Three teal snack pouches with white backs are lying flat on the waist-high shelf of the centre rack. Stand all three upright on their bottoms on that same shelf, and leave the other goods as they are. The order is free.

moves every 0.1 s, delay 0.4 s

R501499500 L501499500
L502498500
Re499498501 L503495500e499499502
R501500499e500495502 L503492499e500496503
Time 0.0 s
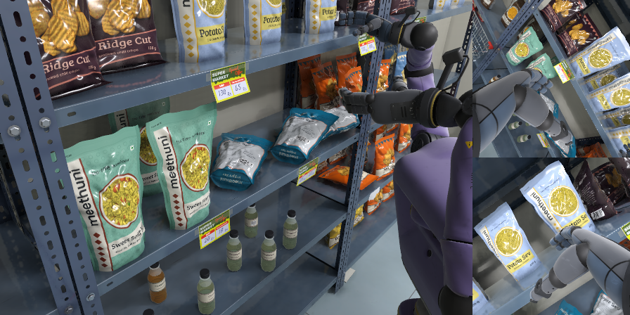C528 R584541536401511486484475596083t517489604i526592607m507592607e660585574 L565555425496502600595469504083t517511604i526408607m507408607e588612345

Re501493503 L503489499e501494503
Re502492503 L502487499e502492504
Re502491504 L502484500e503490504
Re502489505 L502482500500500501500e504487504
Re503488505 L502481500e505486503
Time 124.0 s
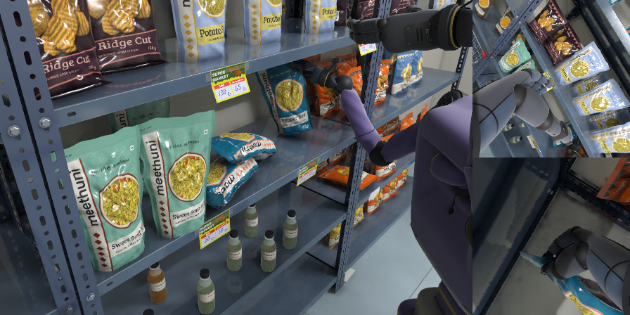C528 R554586603404476488488500599000t517527607i526540605m507540605e633656554 L565523425496502600595468504083t517511604i526408607m507408607e595585353

hold
hold
hold
hold
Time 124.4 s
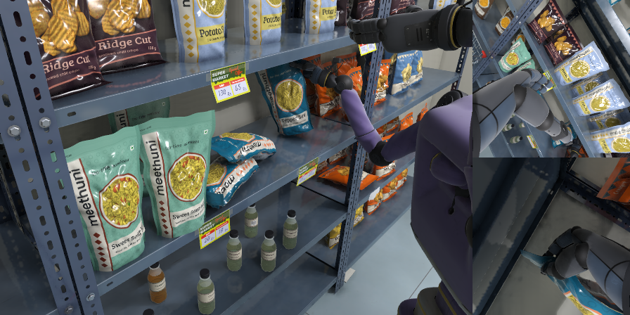C528 R554586603404476488488500599000t517527607i526540604m507540604e633656554 L565523425496502600595468504083t517511604i526408607m507408607e595585353

hold
hold
hold
hold
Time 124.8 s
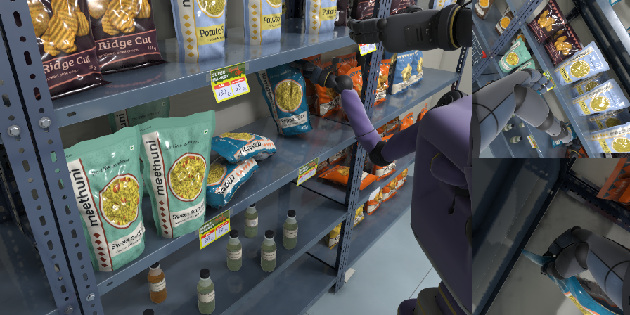C528 R554586603404476488488500599000t517527607i526540604m507540604e633656554 L565523425496502600595468504083t517511604i526408607m507408607e595585353

hold
hold
hold
hold
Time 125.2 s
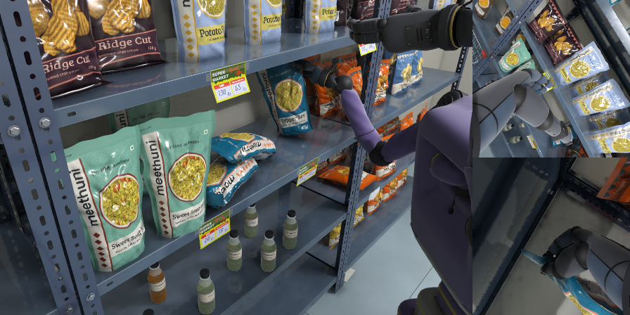C528 R554586603404476488488500599000t517527607i526540604m507540604e633656554 L565523425496502600595468504083t517511604i526408607m507408607e595585353

hold
hold
hold
hold
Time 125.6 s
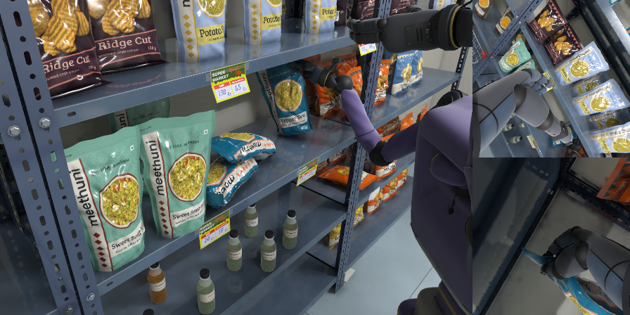C528 R554586603404476488488500599000t517527607i526540604m507540604e633656554 L565523425496502600595468504083t517511604i526408607m507408607e595585353

hold
hold
hold
hold
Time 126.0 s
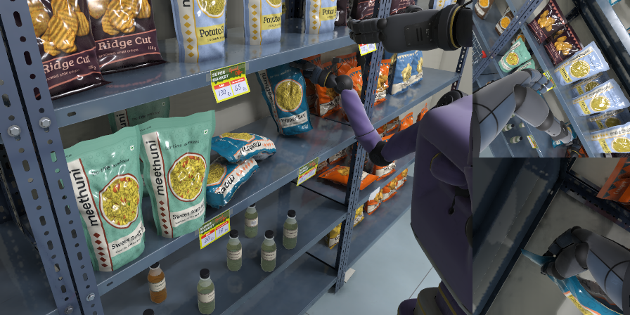C528 R554586603404476488488500599000t517527607i526540604m507540604e633656554 L565523425496502600595468504083t517511604i526408607m507408607e595585353

hold
hold
hold
hold
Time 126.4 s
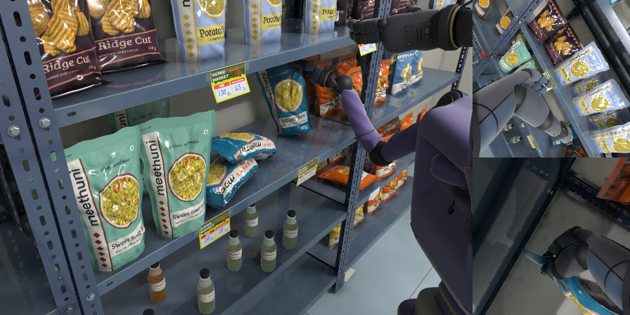C528 R554586603404476488488500599000t517527607i526540604m507540604e633656554 L565523425496502600595468504083t517511604i526408607m507408607e595585353

hold
hold
hold
hold
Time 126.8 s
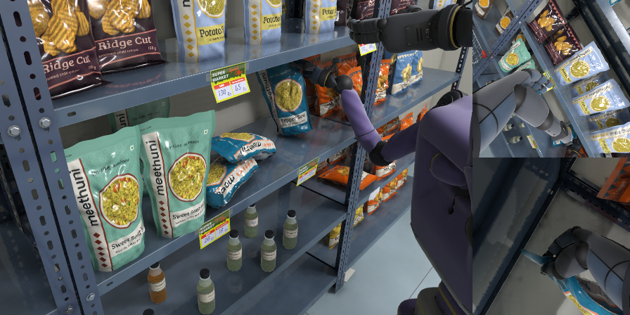C528 R554586603404476488488500599000t517527607i526540604m507540604e633656554 L565523425496502600595468504083t517511604i526408607m507408607e595585353

hold
hold
hold
hold
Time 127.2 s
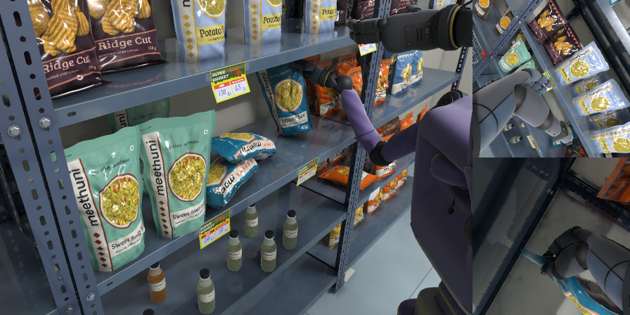C528 R554586603404476488488500599000t517527607i526540604m507540604e633656554 L565523425496502600595468504083t517511604i526408607m507408607e595585353

hold
hold
hold
hold
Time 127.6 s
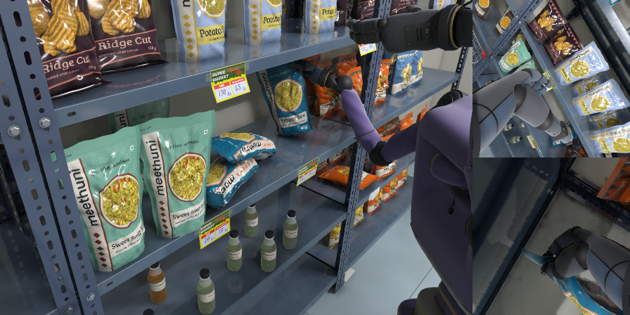C528 R554586603404476488488500599000t517527607i526540604m507540604e633656554 L565523425496502600595468504083t517511604i526408607m507408607e595585353

hold
hold
hold
hold
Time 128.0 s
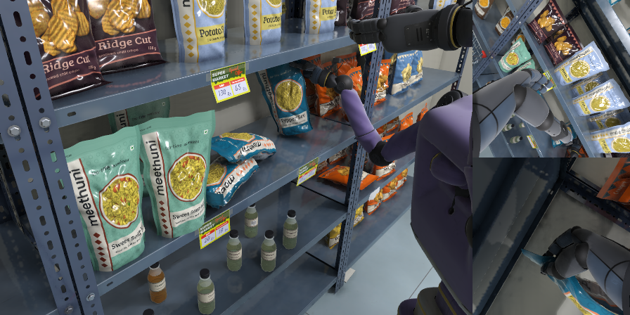C528 R554586603404476488488500599000t517527607i526540604m507540604e633656554 L565523425496502600595468504083t517511604i526408607m507408607e595585353

hold
hold
hold
hold
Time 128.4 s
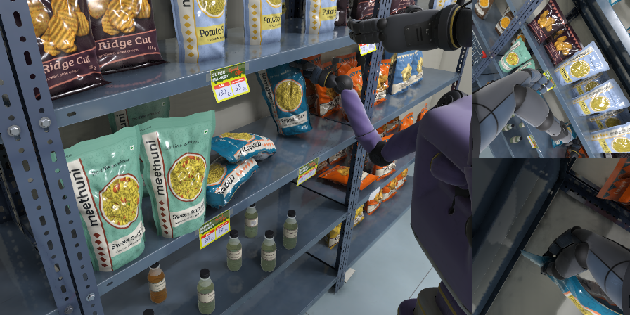C528 R554586603404476488488500599000t517527607i526540604m507540604e633656554 L565523425496502600595468504083t517511604i526408607m507408607e595585353

hold
hold
hold
hold
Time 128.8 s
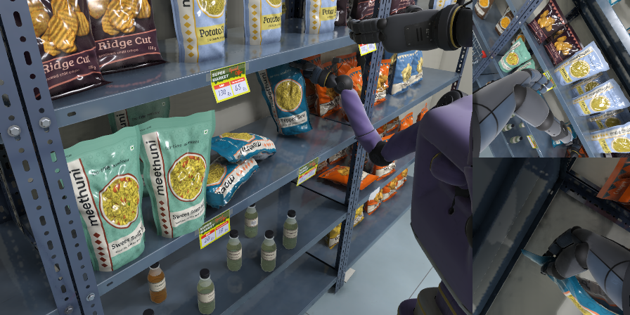C528 R554586603404476488488500599000t517527607i526540604m507540604e633656554 L565523425496502600595468504083t517511604i526408607m507408607e595585353

hold
hold
hold
hold
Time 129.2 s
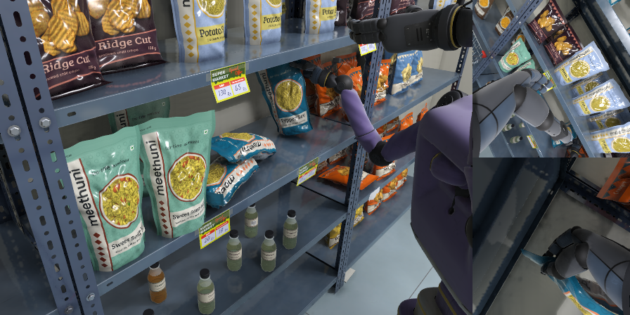C528 R554586603404476488488500599000t517527607i526540604m507540604e633656554 L565523425496502600595468504083t517511604i526408607m507408607e595585353

hold
hold
hold
hold
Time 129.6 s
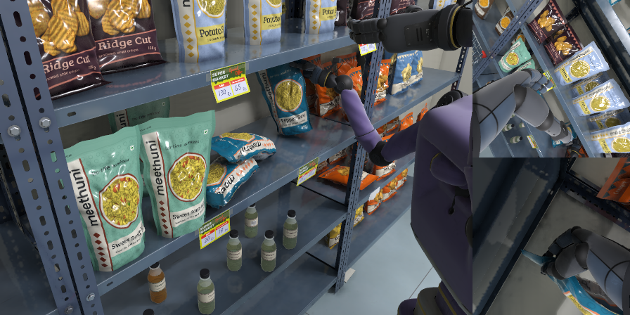C528 R554586603404476488488500599000t517527607i526540604m507540604e633656554 L565523425496502600595468504083t517511604i526408607m507408607e595585353

hold
hold
hold
hold
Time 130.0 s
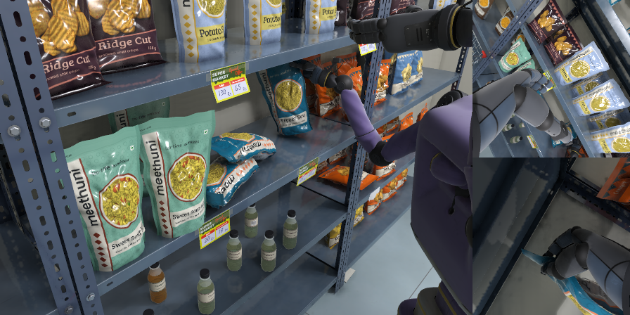C528 R554586603404476488488500599000t517527607i526540604m507540604e633656554 L565523425496502600595468504083t517511604i526408607m507408607e595585353

hold
hold
hold
hold
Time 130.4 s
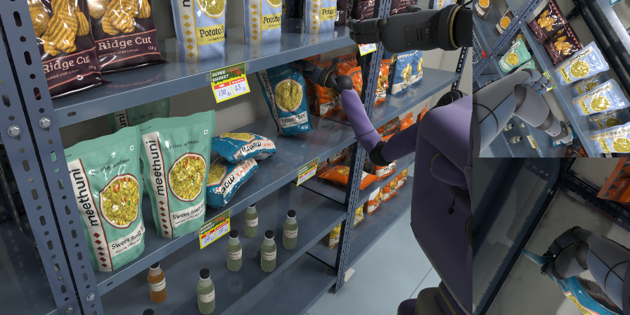C528 R554586603404476488488500599000t517527607i526540604m507540604e633656554 L565523425496502600595468504083t517511604i526408607m507408607e595585353

hold
hold
hold
hold
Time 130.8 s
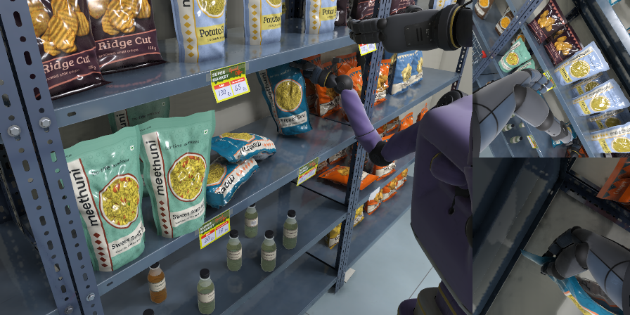C528 R554586603404476488488500599000t517527607i526540604m507540604e633656554 L565523425496502600595468504083t517511604i526408607m507408607e595585353

hold
hold
hold
hold
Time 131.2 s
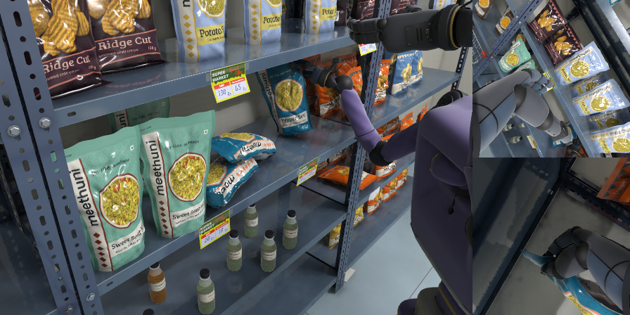C528 R554586603404476488488500599000t517527607i526540604m507540604e633656554 L565523425496502600595468504083t517511604i526408607m507408607e595585353

hold
hold
hold
hold
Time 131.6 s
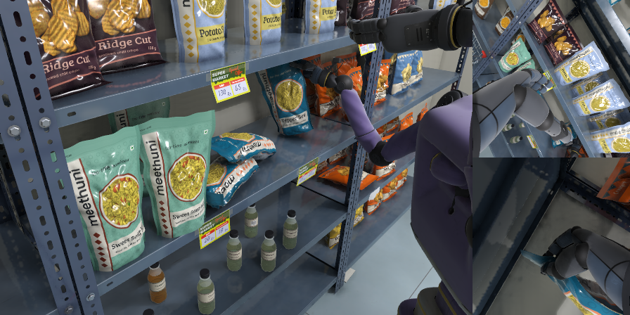C528 R554586603404476488488500599000t517527607i526540604m507540604e633656554 L565523425496502600595468504083t517511604i526408607m507408607e595585353

hold
hold
hold
hold
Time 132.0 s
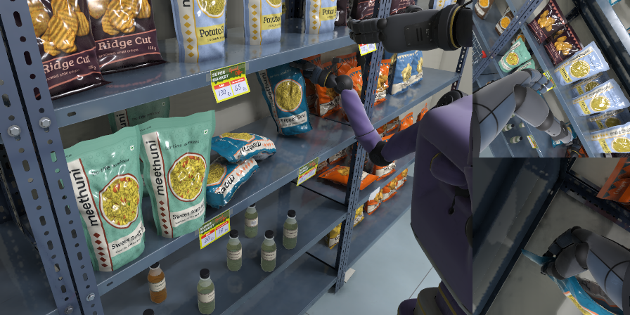C528 R554586603404476488488500599000t517527607i526540604m507540604e633656554 L565523425496502600595468504083t517511604i526408607m507408607e595585353

hold
hold
hold
hold
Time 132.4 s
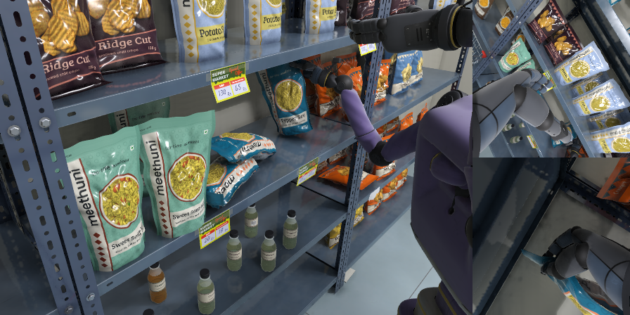C528 R554586603404476488488500599000t517527607i526540604m507540604e633656554 L565523425496502600595468504083t517511604i526408607m507408607e595585353

hold
hold
R501500499
R502502499
R504502497
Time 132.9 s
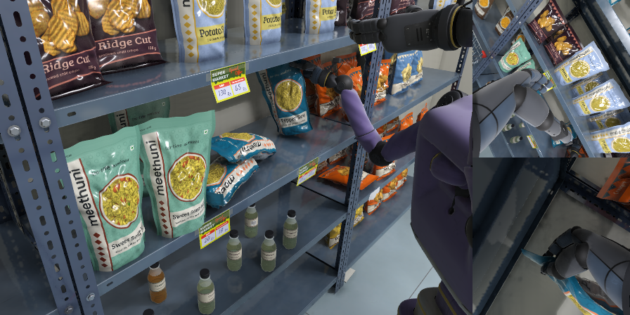C528 R554586603404476488488500599000t517527607i526540604m507540604e633656554 L565523425496502600595468504083t517511604i526408607m507408607e595585353

R507500496500500502500
R511500494501500503500
R514501492501499503500
R518502490502499504500
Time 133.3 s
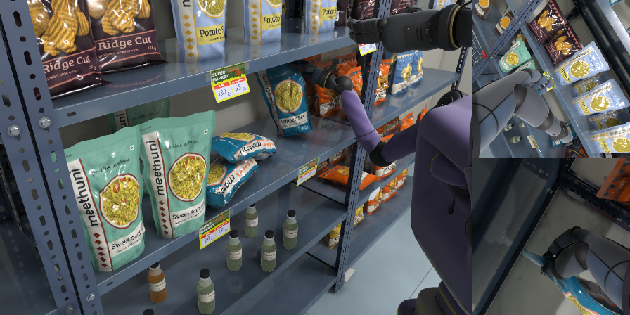C528 R554587603404476488488500599000t517527607i526540604m507540604e634657554 L565523425496502600595468504083t517511604i526408607m507408607e595585353

R520504489502500505500
R520505489502500505500
R519506490502500504500
R518506491502500504500
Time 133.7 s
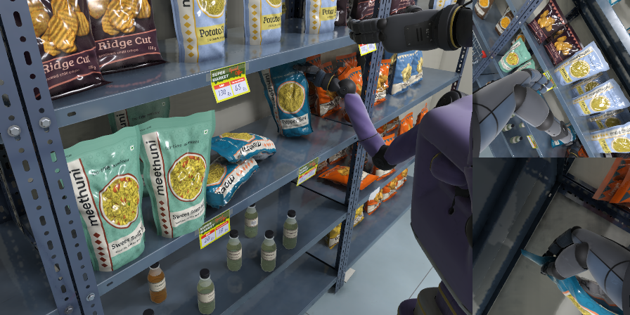C528 R558589601405473488488498599000t516527607i526540604m507540604e637660552 L565523425496502600595468504083t517511604i526408607m507408607e595585353

R516506492502500504500
R511504493i500485491
R507503496500499502500m500492496
R504501498
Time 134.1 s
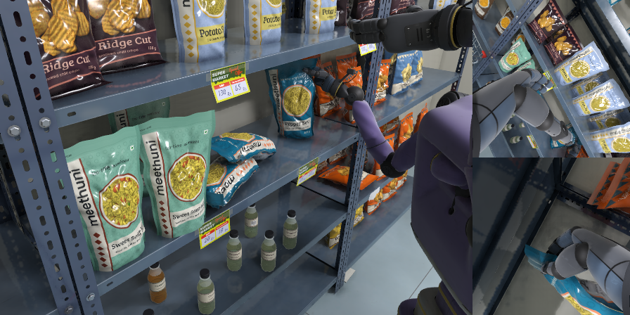C528 R566591597406467487488494599000t517528607i526540605m507540605e644665547 L565523425496502600595468504083t517511604i526408607m507408607e595585353

hold
hold
R501499499
Ri500484490
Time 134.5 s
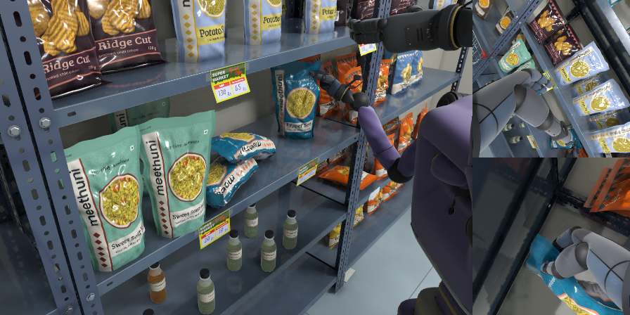C528 R571593594408464486488492599000t518529607i526541606m507541606e649668544 L565523425496502600595468504083t517511604i526408607m507408607e595585353

hold
R501499500
hold
hold
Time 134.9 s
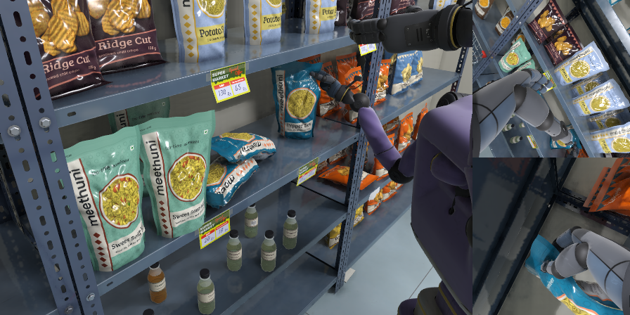C528 R571594594408463486488492599000t519530606i526542606m507542606e649669543 L565523425496502600595468504083t517511604i526408607m507408607e595585353

hold
hold
hold
hold
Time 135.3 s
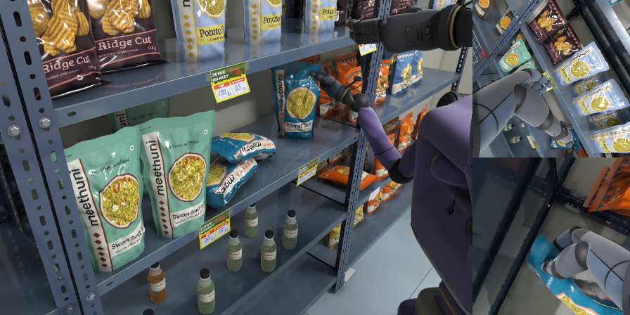C528 R571594594408463486488492599000t518530607i526542606m507542606e649669543 L565523425496502600595468504083t517511604i526408607m507408607e595585353

hold
hold
R501497499501500500500t502530487
Rt501520492i500493495m500499498
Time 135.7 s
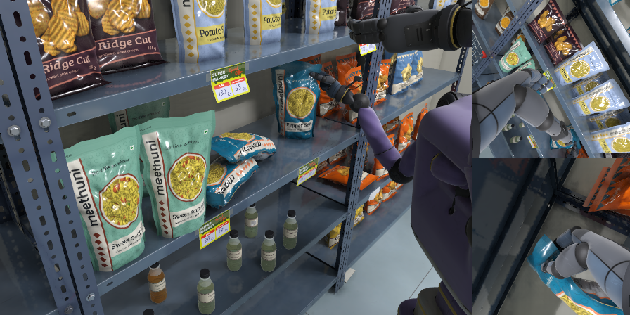C528 R571594594408463486488492599000t518530606i526541606m507541606e649669544 L565523425496502600595468504083t517511604i526408607m507408607e595585353

Rt499503497i500509499m500511500
R502500499t498490500i500518501m500518501
Rt498486500i500517501m500517501
Rt498484500i500513500m500513500
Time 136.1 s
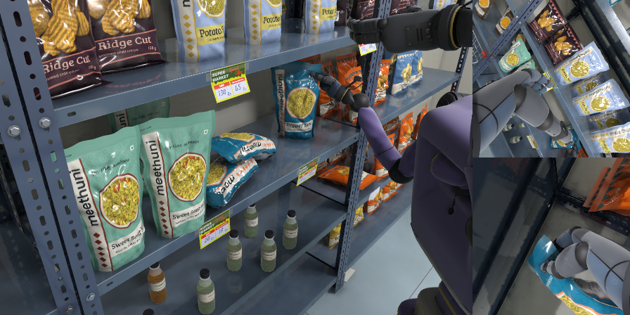C528 R571594594408464486488491599000t518530607i526542606m507542606e649669544 L565523425496502600595468504083t517511604i526408607m507408607e595585353

Rt500493500i500505500m500505500
Rt500499500
hold
hold
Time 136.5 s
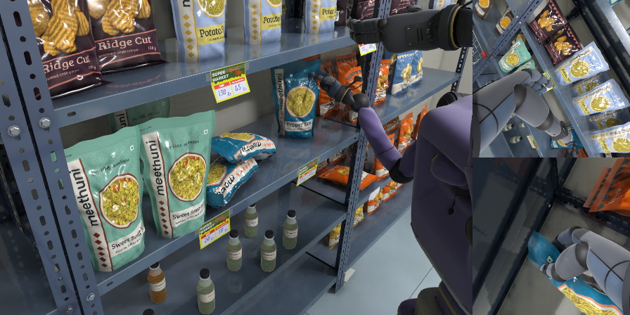C528 R571594594408464485488491599016t517525606i526556606m507556606e650669544 L565523425496502600595468504083t517511604i526408607m507408607e595585353

hold
hold
hold
hold
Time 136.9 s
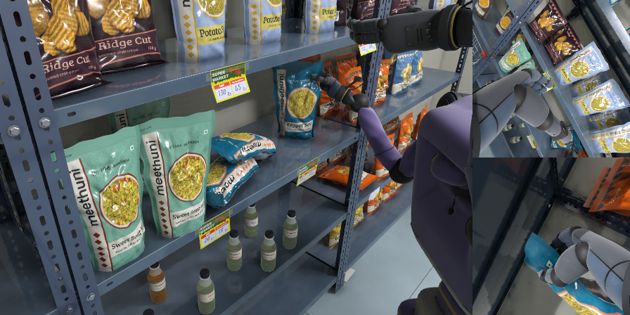C528 R571594594408464486488491599027t517518606i526561606m507561606e650669544 L565523425496502600595468504083t517511604i526408607m507408607e595585353

hold
hold
hold
hold
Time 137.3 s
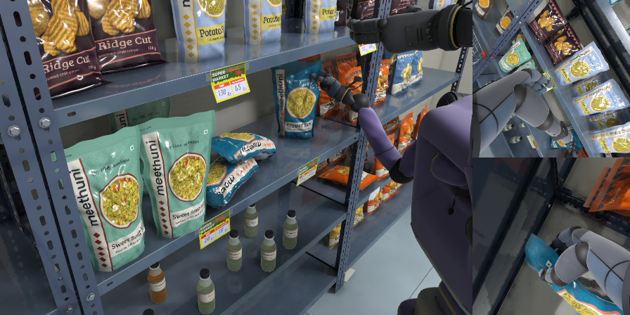C528 R571594594408464486488491599027t517519606i526561606m507561606e650669544 L565523425496502600595468504083t517511604i526408607m507408607e595585353

hold
hold
hold
hold
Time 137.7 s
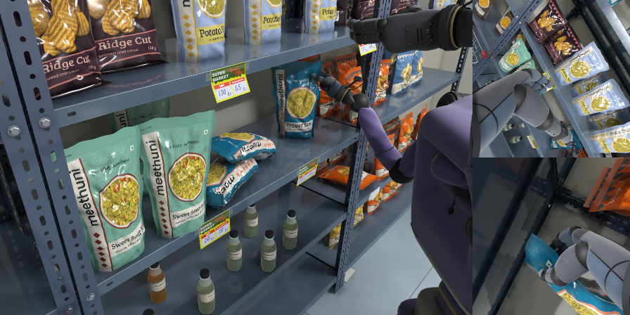C528 R571594594408464486488491599027t517519606i526561606m507561606e650669544 L565523425496502600595468504083t517511604i526408607m507408607e595585353

hold
hold
hold
hold
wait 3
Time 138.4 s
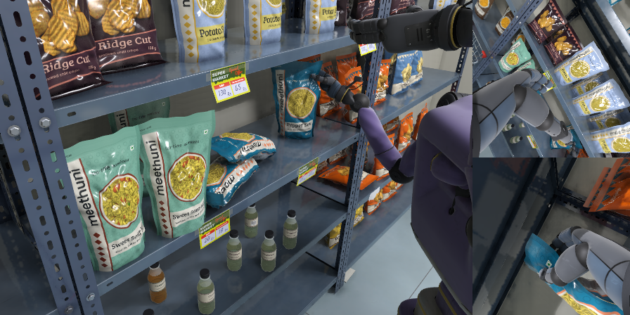C528 R571594594408464486488491599027t517519606i526561606m507561606e650669544 L565523425496502600595468504083t517511604i526408607m507408607e595585353

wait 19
R501498501t500489500i500511500m500511500
R501498502t500488500
Ri500510500m500510500
R502499501
R502499502
hold
R501499501
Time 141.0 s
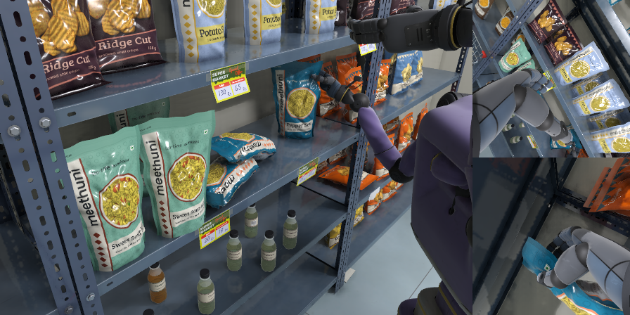C528 R571594595408464485488491599044t516510606i526570607m507570607e650668544 L565523425496502600595468504083t517511604i526408607m507408607e595585353

R501499501
hold
R502498500
hold
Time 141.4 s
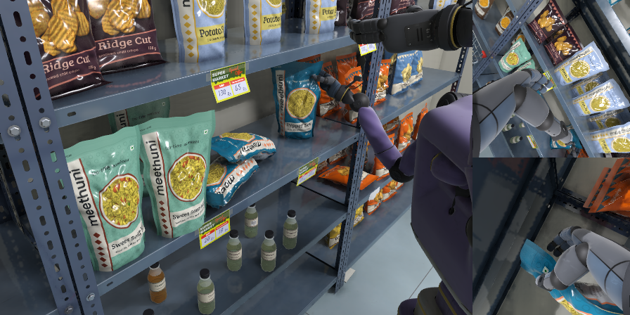C528 R571594596408464485488491599050t516507606i526573606m507573606e650668545 L565523425496502600595468504083t517511604i526408607m507408607e595585353

hold
hold
hold
hold
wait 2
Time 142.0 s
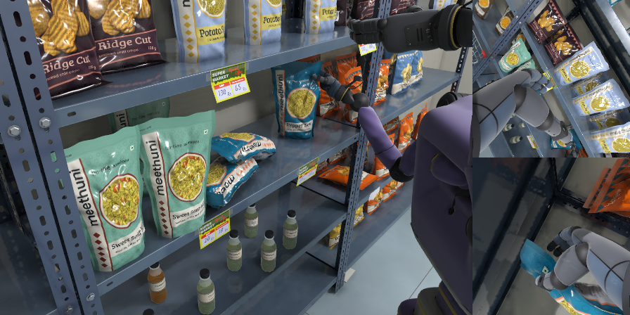C528 R571594596408464486488491599050t516507606i526573606m507573606e650668545 L565523425496502600595468504083t517511604i526408607m507408607e595585353

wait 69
R505499499
R509498498e506501501
R513498498e509502501
R516498497e511502500
R519498496e514503498
R523498496e516503498
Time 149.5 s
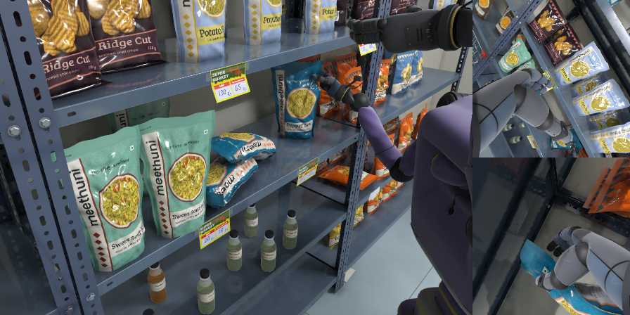C528 R572594596408464486488491599050t516507606i526573606m507573606e651668545 L565523425496502600595468504083t517511604i526408607m507408607e595585353

R528498495499500500500e520503497
R531499493500500500500e527503497
R535506487503497498500e546501496
R536514480506494496500e565495495
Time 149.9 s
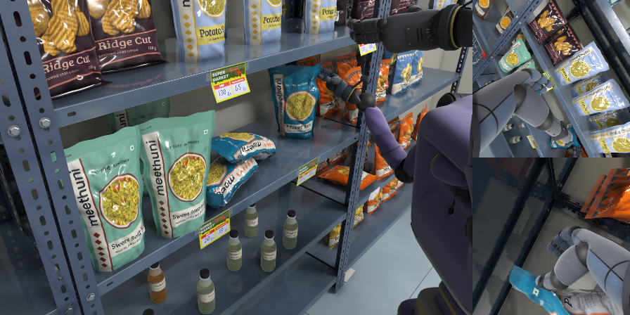C528 R578594595408464486488491599050t516507606i526573606m507573606e656669545 L565523425496502600595468504083t517511604i526408607m507408607e595585353

R525515471510490493500
R509515463515486490500e567471515
R494513461518485490500e550463527
R483510462519485491500e530462534
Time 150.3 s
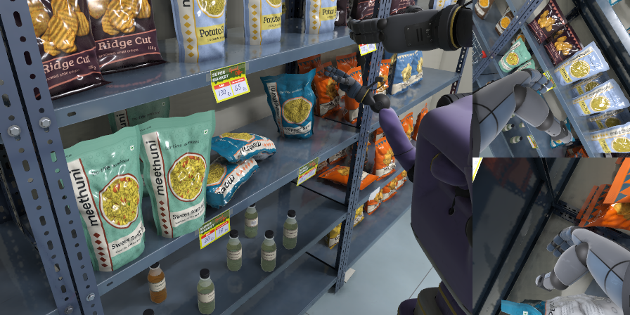C528 R591595591408465484487490599050t516507606i526573606m507573606e670670544 L565523425496502600595468504083t517511604i526408607m507408607e594585353

R476508461520486491500e508467537
R472507462520488493500e491476534
R469506463520490495500e476488529
R468505464520492496500e466496523
